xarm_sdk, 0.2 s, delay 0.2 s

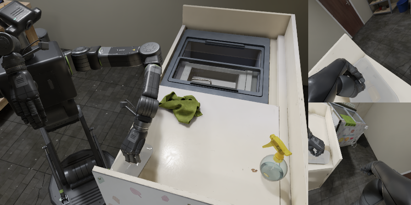R 369 3 323, 0 0 -100, 100 0 0, 96, tips 15 -12 123, 21 106 124, 4 106 125, -13 107 122, -28 104 102. L 510 242 60, 0 -1 -100, -47 88 -1, 0, tips 15 -40 125, 21 -53 125, 4 -51 125, -12 -51 122, -28 -53 110. Camera 1079 104 919, -65 28 -70, 45 89 -5
right.set_servo_cartesian([369.3, 2.9, 322.9, -180.0, 0.1, 90.0])
right.set_gripper_position(850)
right.move_thumb(14.9, -12.0, 123.1)
right.move_index(21.1, 105.6, 124.2)
right.move_middle(3.9, 106.3, 125.3)
right.move_ring(-12.6, 106.7, 121.6)
right.move_little(-28.2, 104.3, 102.2)
left.set_servo_cartesian([510.0, 241.8, 59.8, -179.6, 0.0, -151.8])
left.set_gripper_position(0)
left.move_thumb(15.1, -39.8, 124.5)
left.move_index(20.6, -52.9, 125.4)
left.move_middle(3.7, -51.4, 125.2)
left.move_ring(-12.4, -51.1, 121.9)
left.move_little(-28.0, -53.4, 109.6)

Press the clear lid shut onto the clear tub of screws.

right.set_servo_cartesian([367.5, 2.9, 323.2, -180.0, 0.1, 90.0])
left.set_servo_cartesian([507.6, 242.3, 46.6, -179.7, -0.1, -151.9])
left.move_thumb(16.5, -58.3, 118.2)
left.move_index(20.2, -42.8, 122.2)
left.move_middle(4.7, -45.8, 123.2)
left.move_ring(-12.4, -51.0, 121.5)
